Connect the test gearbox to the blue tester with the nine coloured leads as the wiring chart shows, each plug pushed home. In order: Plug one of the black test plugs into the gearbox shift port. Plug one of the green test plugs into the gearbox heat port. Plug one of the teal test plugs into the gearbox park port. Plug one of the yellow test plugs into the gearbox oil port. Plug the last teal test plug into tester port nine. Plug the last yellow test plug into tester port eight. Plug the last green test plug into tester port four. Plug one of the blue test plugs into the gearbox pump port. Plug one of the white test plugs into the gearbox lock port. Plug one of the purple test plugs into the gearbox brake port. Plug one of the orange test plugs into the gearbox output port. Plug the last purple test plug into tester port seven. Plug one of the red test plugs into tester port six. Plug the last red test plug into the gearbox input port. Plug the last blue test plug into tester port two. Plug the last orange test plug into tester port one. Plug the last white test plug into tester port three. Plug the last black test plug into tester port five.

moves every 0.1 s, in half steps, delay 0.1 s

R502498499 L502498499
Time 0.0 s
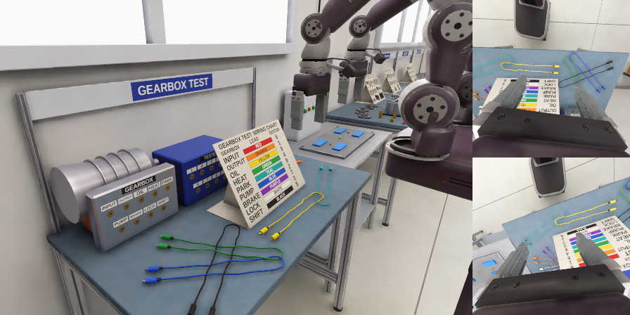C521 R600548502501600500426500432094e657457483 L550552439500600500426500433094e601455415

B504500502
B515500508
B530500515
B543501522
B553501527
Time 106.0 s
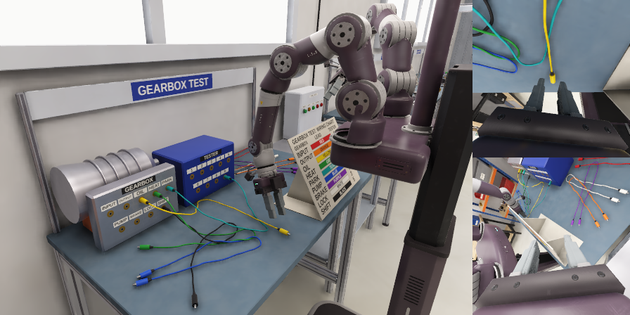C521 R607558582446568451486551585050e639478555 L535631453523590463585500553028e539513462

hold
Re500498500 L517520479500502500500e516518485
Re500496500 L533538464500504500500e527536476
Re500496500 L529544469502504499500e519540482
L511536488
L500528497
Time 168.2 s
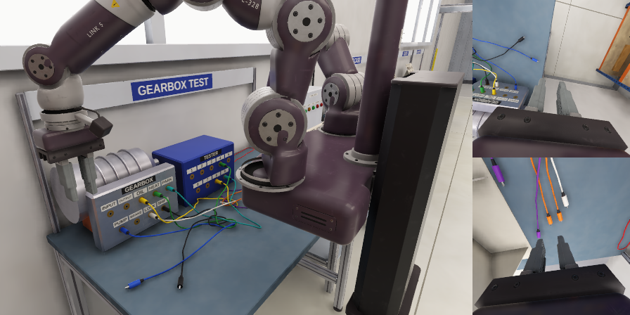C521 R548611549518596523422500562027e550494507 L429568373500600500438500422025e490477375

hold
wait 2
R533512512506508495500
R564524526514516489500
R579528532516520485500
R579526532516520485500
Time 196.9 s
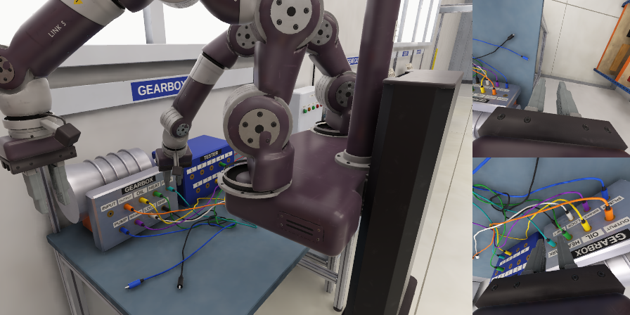C521 R455603458483592535408499460025e509497438 L421568363500600500438500422025e482477365

R580500562499542498500
R580500562499542498500
R578500560497540500500
R578500560497540500500
R578502560497540500500
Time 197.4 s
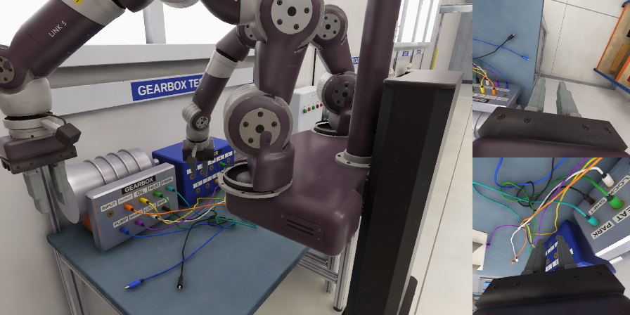C521 R476603475498593536400499498025e517492449 L421568363500600500438500422025e482477365

R578502560499540498500
R578502560499542498503
R577504559497540500500
R577504559497540500500
R577504559497540500500
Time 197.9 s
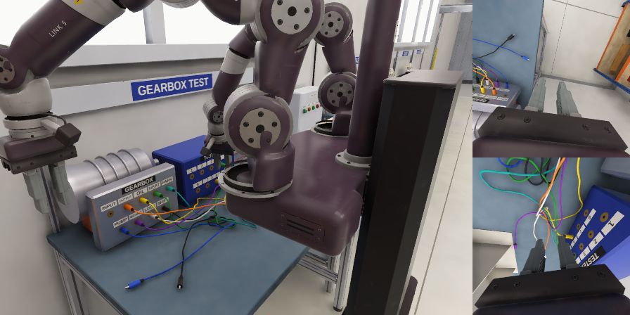C521 R494604489510594532405499530028e522490457 L421568363500600500438500422025e482477365

R577504559498540501500
R576504557498540501500
R576506557498540501500
R576506557500540500500
R574506559500540500500
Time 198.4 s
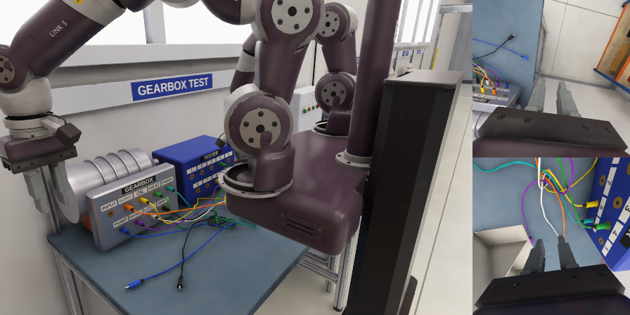C521 R513606503519595524422500562028e530490469 L421568363500600500438500422025e482477365

R573506557498538501500
R568504551498536501500
R544502534500524500500
R518500514
R504498502
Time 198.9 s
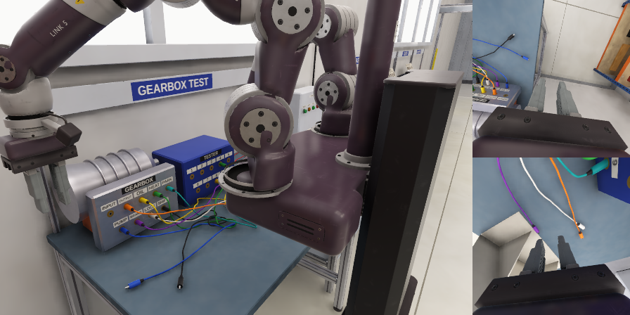C521 R529607516524596515445501583028e537492480 L421568364500600500438500422025e482477365

hold
hold
hold
hold
R520530487504494489500
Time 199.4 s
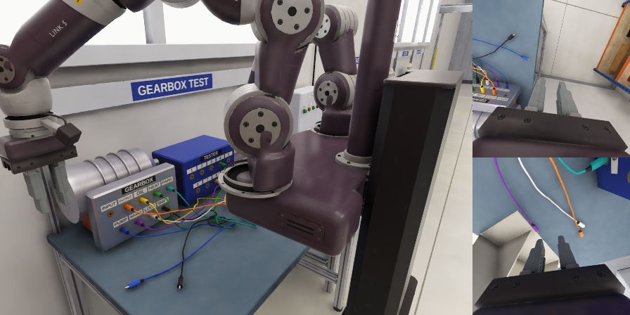C521 R530607517525596516445500583028e537492480 L421568363500600500438500422025e482477365

R535562473509490475497
R541578465509486470500
R540576466509484470500
R541574468512484470500
R538568470512486473500
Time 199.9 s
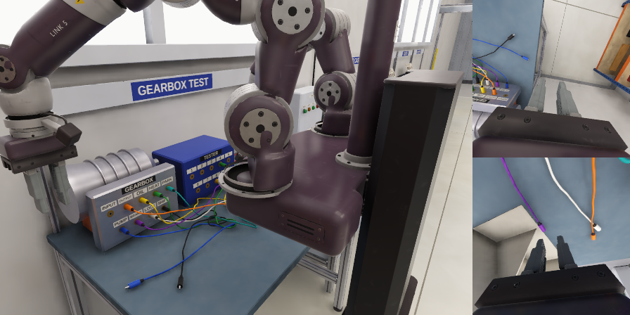C521 R537622511541588523438508578025e532507478 L421568364500600500438500422025e482477365

R524542481508490484500
R511516491
R503502498502498499500
hold
hold
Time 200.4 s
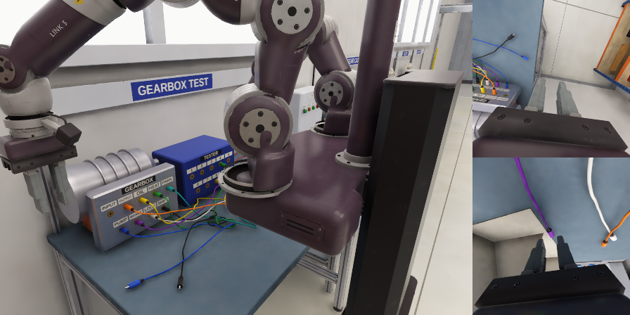C521 R542631507550580532434512574025e528518475 L421568363500600500438500422025e482477365

hold
R524514514
R543530525
R533538520
R513534507
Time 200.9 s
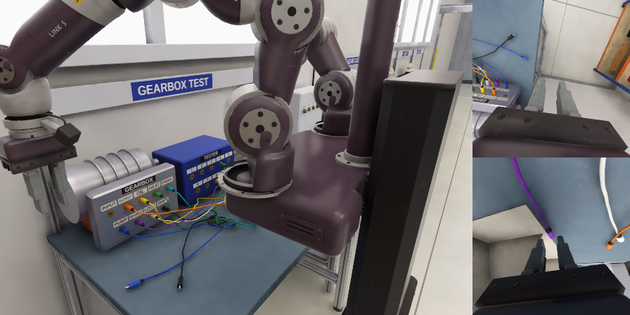C521 R547636510551580531434512574025e531523479 L421568364500600500438500422025e482477365

R503526500
R500516500
R497508502
R492502506
R491498507
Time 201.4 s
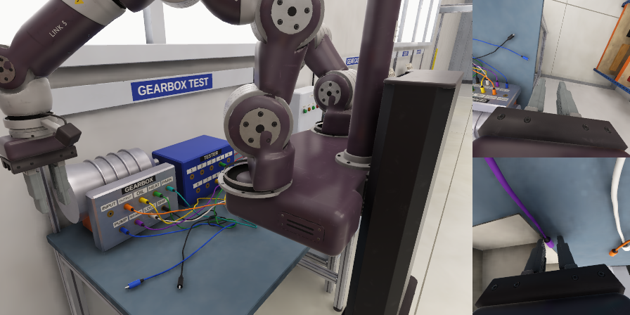C521 R546641511551580532434512574025e530528479 L421568363500600500438500422025e482477365

R492498509501502502500
R495502507510502510500
R498504501518500516500
R500502497514498514500
hold
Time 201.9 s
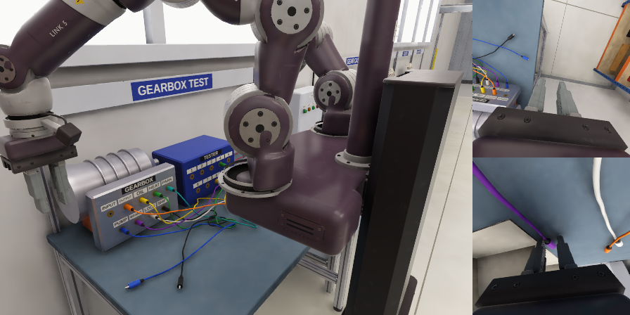C521 R545641512545581538434502575025e531528478 L421568364500600500438500422025e482477365

hold
R501500502500500500475
hold
hold
hold
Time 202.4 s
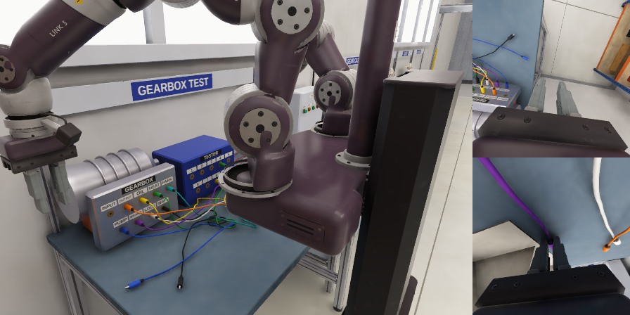C521 R545641513544581539434500575012e532528477 L421568364500600500438500422025e482477365

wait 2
R502456499
R503420498
R503434498
R504474499
hold
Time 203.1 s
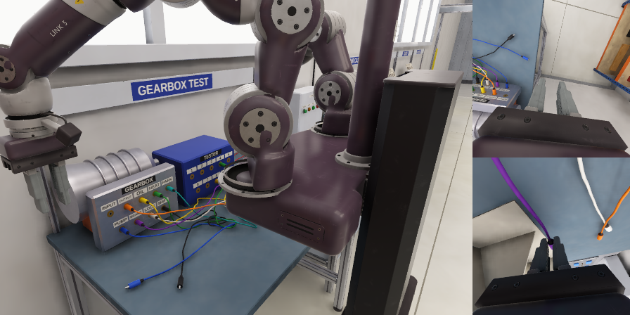C521 R545630512543581539434499575012e534517475 L421568363500600500438500422025e482477365

hold
hold
hold
R489478499489500511500
R473460501479498522500
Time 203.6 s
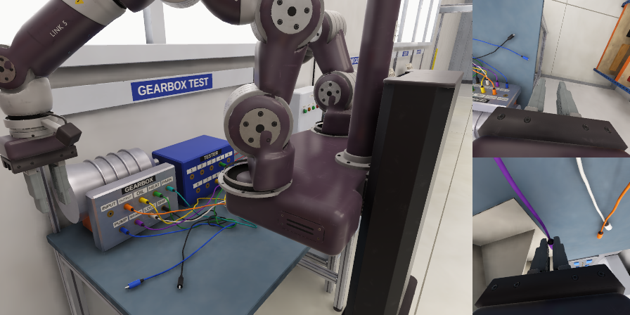C521 R545630512543582538434500575012e535515475 L421568364500600500438500422025e482477365

R463456501473494527500
R459464497474490525500
R455470495476484524500
R454476493477478523500
R454482490479474522500
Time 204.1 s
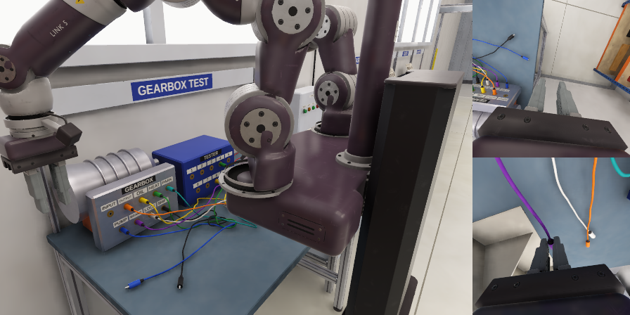C521 R534621512521595522427501568012e537500480 L421568364500600500438500422025e482477365

R453486489482472522500
R454490488485470522500
R454492488489468521500
R455494485493466521500
R455494485495464519500
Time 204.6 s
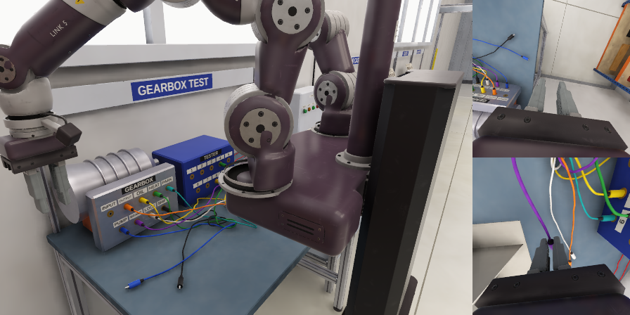C521 R523618509501599511413495550012e534494486 L421568364500600500438500422025e482477365

R456494484496464518500
R458496485498464517500
R459498487502464516500
R462498487505464516500
R464498490511464517500
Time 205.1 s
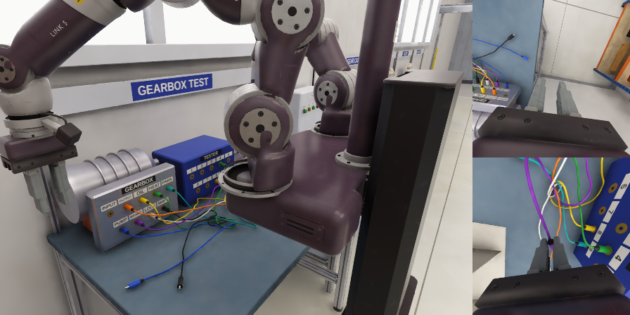C521 R511617506484598507404482520013e530493490 L421568364500600500438500422025e482477365

R467498490512466516500
R468498492516466513500
R468498492517468512500
R471498492519468511500
R474498493522468508500
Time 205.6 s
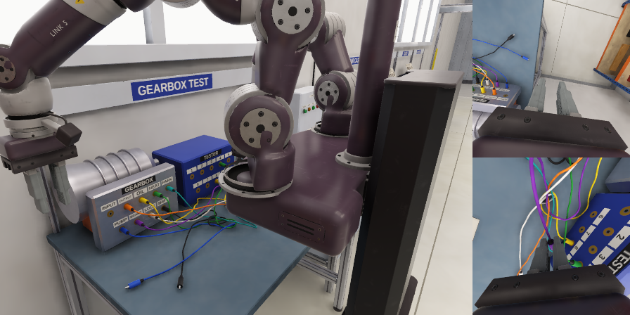C521 R501618503468594512406470484013e532497483 L421568364500600500438500422025e482477365

R475498494523470507500
R478498495524470504500
R478498495525472503500
R478500495527472502500
R481500495526472500500
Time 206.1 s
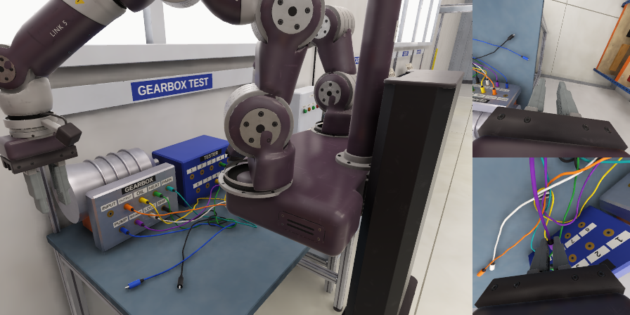C521 R495618502460589520415472455013e533500476 L421568364500600500438500422025e482477365

R482500496526472497500
R482500496528472496500e510520467 Le500498500
R482500496529474495500e497514477
R485500497528474493500e483508488
R486500498525476493500e478506495
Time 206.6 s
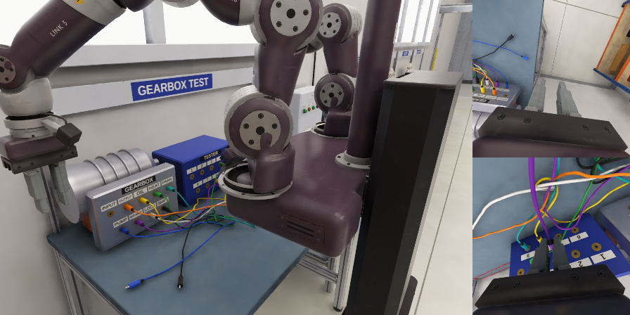C521 R489618501456584532430490429013e533505468 L421567363500600500438500422025e482476365

R492500499518484496500e485506497
R496498498
hold
hold
R503498500
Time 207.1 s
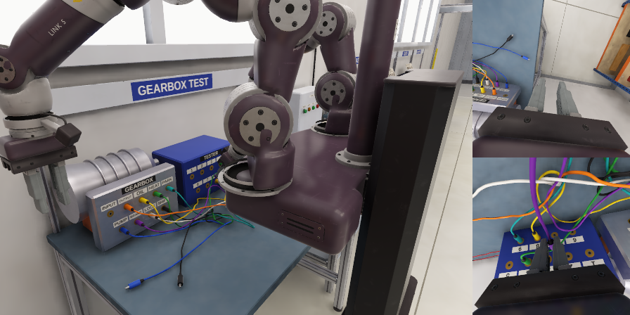C521 R487619501455582536437500422013e531505468 L421568363500600500438500422025e481476365

hold
hold
hold
R496522501500502500500
R487546503499504498500
R482556504499506498500
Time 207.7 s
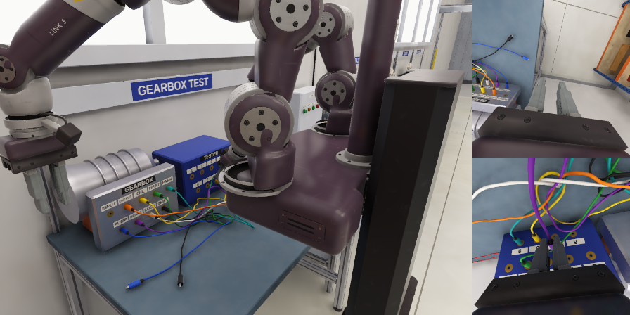C521 R486623501456582536436500423013e528510469 L421568363500600500438500422025e481476365

R482554506500506500500
R483536508
R486516508
R487502510
R491500507
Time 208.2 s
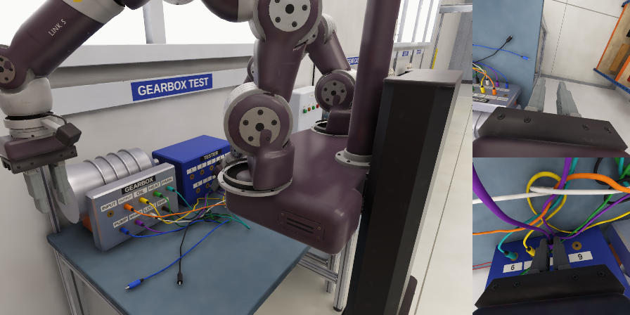C521 R482632504457582537434500425013e524518470 L421568364500600500438500422025e481476365

R491498507
R491498507
hold
R497498505
hold
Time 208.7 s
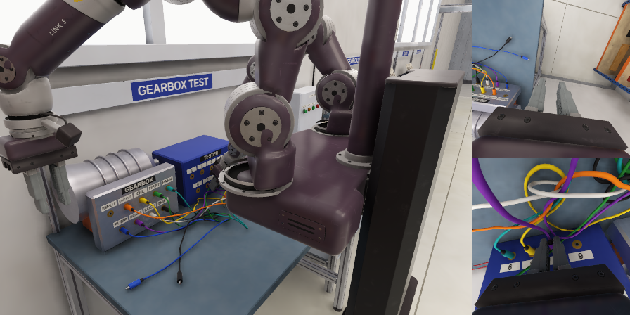C521 R480632505457583537434500425013e524519471 L421568363500600500438500422025e481476365

hold
R492498506500502500500
R489498509499502498500
R487496513
R486498514
R484498515
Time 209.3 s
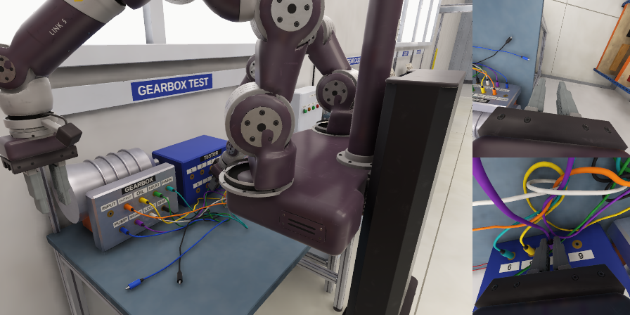C521 R480632505459584536434500425013e523518471 L421568363500600500438500422025e481476365

hold
hold
hold
R489498511
R493498508504500505500
